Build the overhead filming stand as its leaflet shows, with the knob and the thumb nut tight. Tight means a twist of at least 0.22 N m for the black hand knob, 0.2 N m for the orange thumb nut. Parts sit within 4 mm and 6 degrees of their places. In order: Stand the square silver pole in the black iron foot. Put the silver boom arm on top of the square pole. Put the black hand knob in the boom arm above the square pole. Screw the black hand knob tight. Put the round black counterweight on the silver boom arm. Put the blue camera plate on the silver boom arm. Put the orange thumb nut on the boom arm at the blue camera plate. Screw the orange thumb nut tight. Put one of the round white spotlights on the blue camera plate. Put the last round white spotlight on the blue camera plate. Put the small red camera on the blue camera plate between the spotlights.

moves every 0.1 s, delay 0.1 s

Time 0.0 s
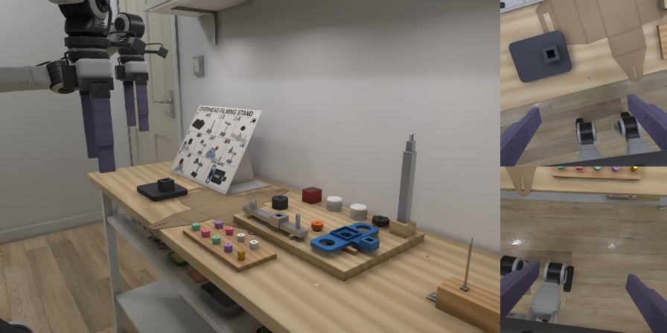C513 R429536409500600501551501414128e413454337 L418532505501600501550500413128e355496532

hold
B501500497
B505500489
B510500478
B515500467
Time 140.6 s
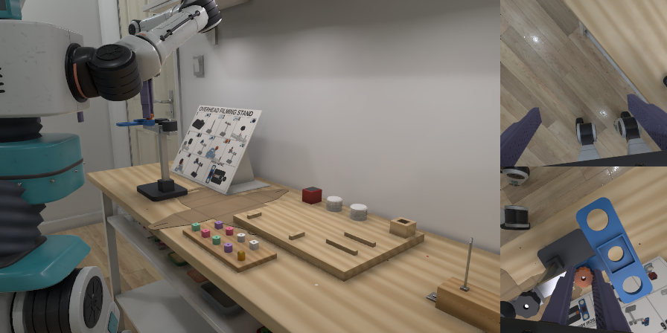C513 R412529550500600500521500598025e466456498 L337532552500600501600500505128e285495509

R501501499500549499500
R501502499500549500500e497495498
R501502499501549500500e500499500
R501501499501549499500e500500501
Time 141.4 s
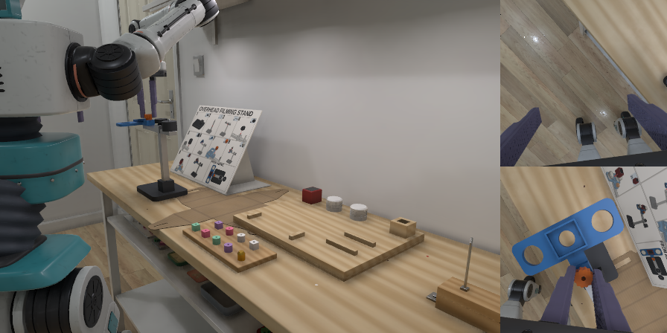C513 R412529551500600502599500484025e464454497 L337532552500600501600500505128e285495509

R501501499500549499500e499500501
R501501499500549499500e499500501
R501501499500546499500e499500501
R501501499500528499500e499500501
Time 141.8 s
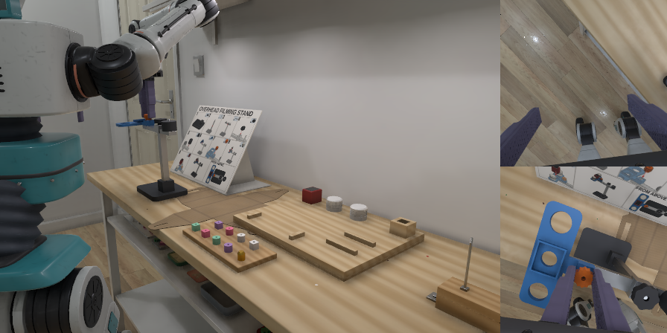C513 R412529551501600502562501422025e464454497 L338532552500600501600500505128e285495509

R501501499499509499500
hold
hold
R501500499500523499500e498500501
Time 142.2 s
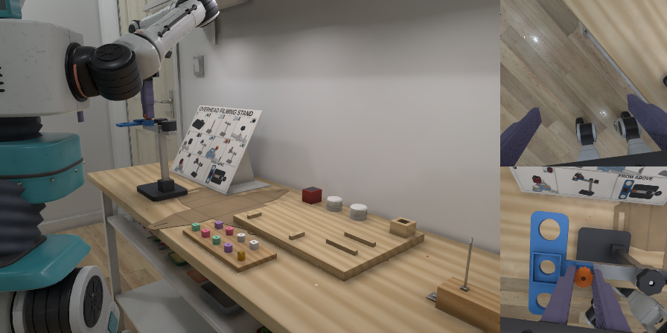C513 R412529551501600502551501414025e465454497 L338532552500600501600500505128e285495509

R501500499500542499500e498500501
R501500499500530499500e498500501
R501500499499510499500e498500501
hold
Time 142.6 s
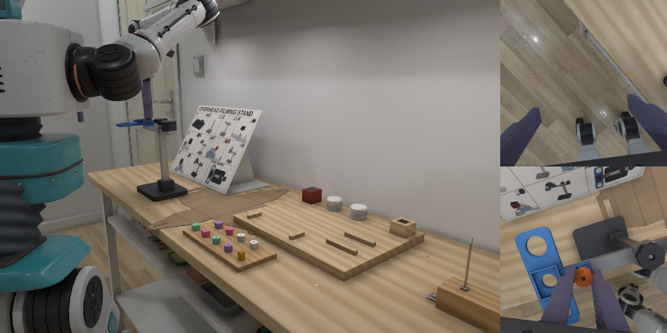C513 R412529551501600502518502402025e465454497 L337532552500600501600500505128e285495509

R501500499499500499500
R501500499499504499500
R500500499499523499500e498500501
R500501499500540500500e498500502
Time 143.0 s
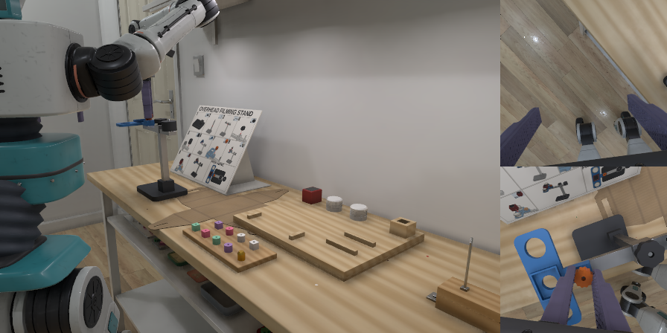C513 R412529551502600502502502400025e464454497 L338532552500600501600500505128e285495509

R500500499500529500500e498500501
R500500499499510500500e498500501
Re499500502
hold
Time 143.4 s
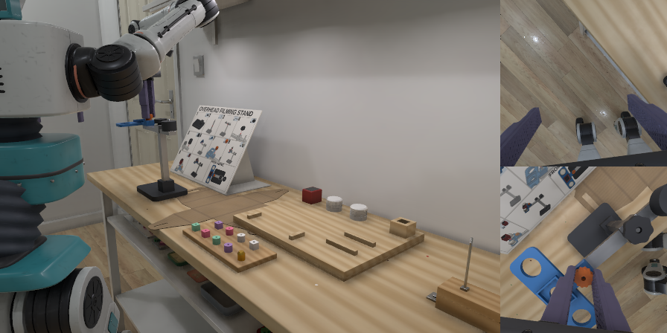C513 R412529551502600502476502403025e464454497 L338532552500600501600500505128e285495509

hold
R500500500499499499514
R500500500499498499500
R501500500499496500500
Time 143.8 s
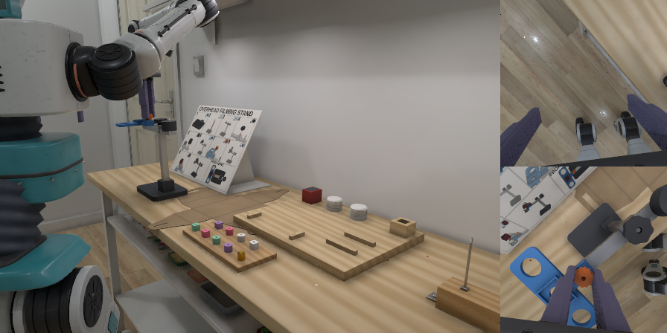C513 R412529551502600502478502402026e464454497 L338532552500600501600500505128e284495509

R501500500499492500500
R500500500499475499500
R499500500499457499500
R500500500499449500500e505511503
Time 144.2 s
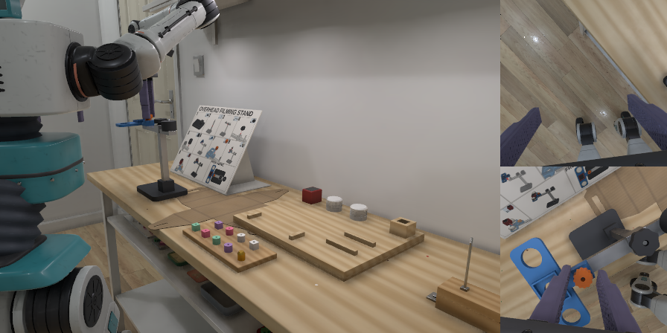C513 R412529551502600501525501403039e465455498 L337532552500600501600500505128e284495509

R500499500499447500500e506512503
R500500500499447500500e504510504
R500500500499448500500e503508503
R500499500499448499500e503508503
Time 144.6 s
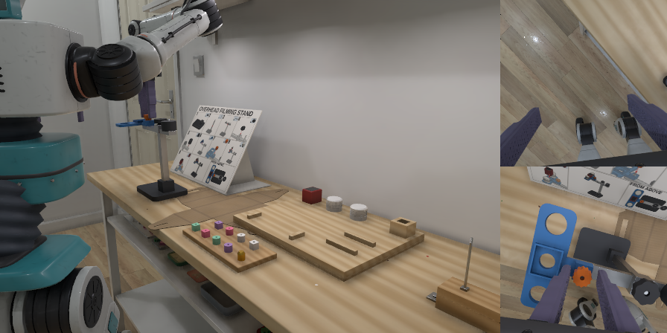C513 R412529551501600501583500444039e467460499 L338532552500600501600500505128e285495509

R501499500499447499500
R501500500499447500500
R500501500499451500461e501500499
R500500500500471500500e499496498
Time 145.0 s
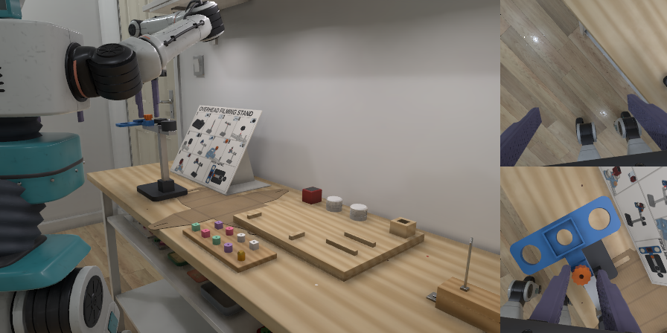C513 R412529550501600501598499519039e468462500 L338532552500600501600500505128e285495509

hold
R500500499500502500500
R501501500500507500500
R501501500500523500500
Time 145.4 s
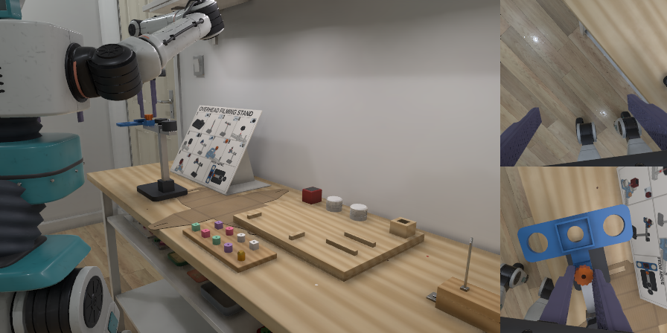C513 R412529550500600501597499522027e468461500 L337532552500600501600500505128e285495509

R501502499500537500500
R501502499500527499500
hold
hold
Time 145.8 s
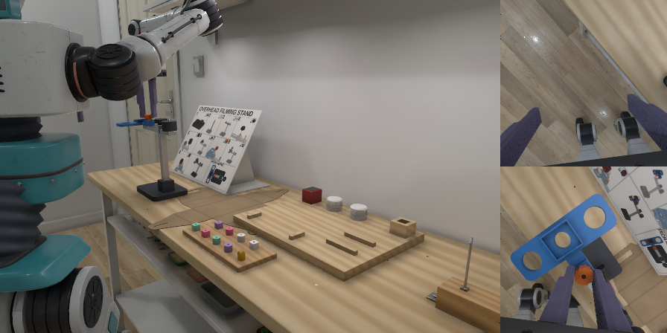C513 R412529551501600501599500487027e467459499 L337532552500600501600500505128e285495509

hold
R501502499500523500500
R501502499500543500500e498495498
R501502499500531499500
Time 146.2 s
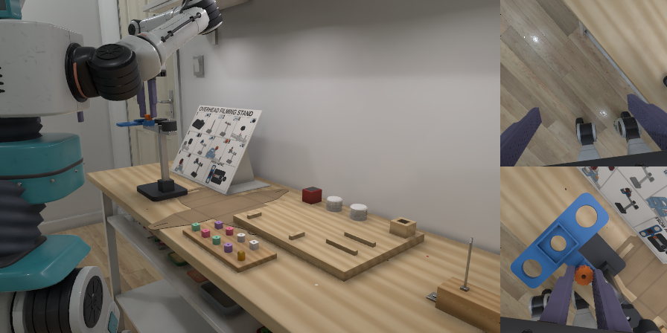C513 R412529551501600502590500456027e466458498 L337532552500600501600500505128e285495509

R502502499500511499500
hold
hold
R502502499499508500500
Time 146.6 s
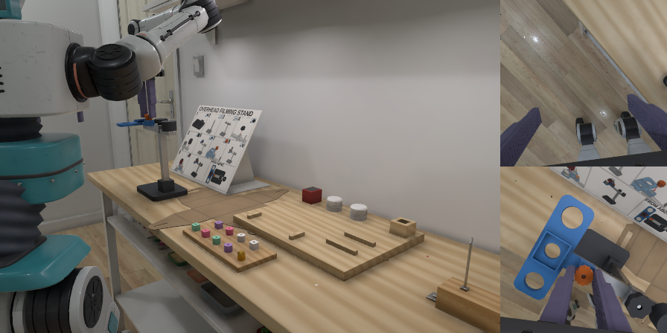C513 R412529551501600502586500449027e466457498 L337532552500600501600500505128e285495509

R502502499499513500500
R501502499499509499500
R501502499500504499500
hold
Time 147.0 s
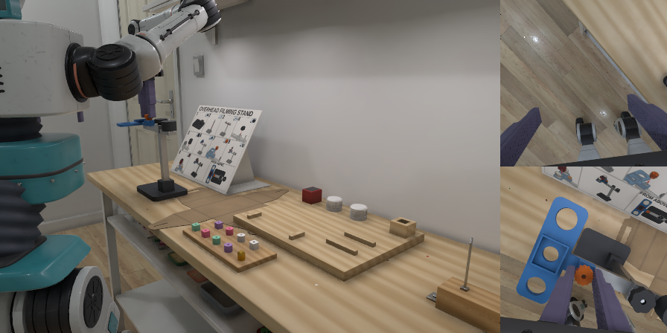C513 R412529551501600502580500440027e466457498 L337532552500600501600500505128e285495509

hold
R502502499499501500516
hold
hold
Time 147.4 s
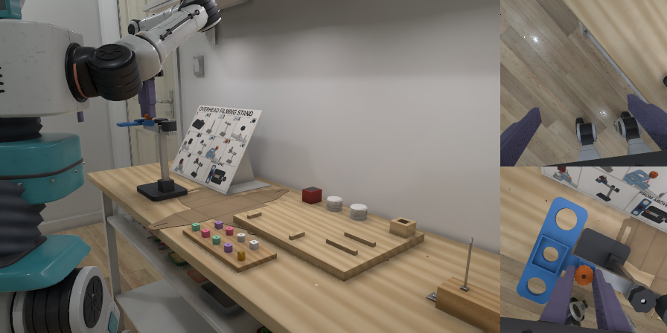C513 R412529551501600502579500439033e466457498 L337532552500600501600500505128e285495509

hold
hold
hold
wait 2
R502483492500501500500
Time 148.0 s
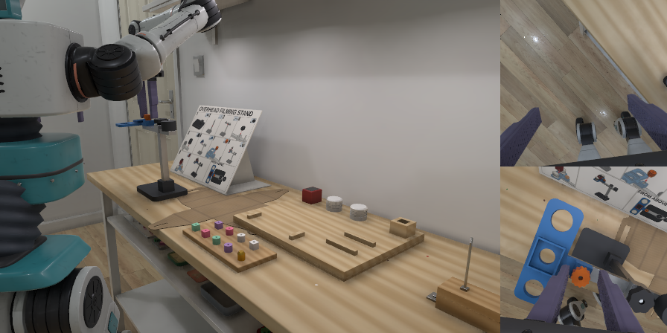C513 R412530551501600501579500439043e466457498 L338532552500600501600500505128e285495509

R506469482500503500529
R519472469500508500500
R533483461500514500500e536500467
R543494459499519500500
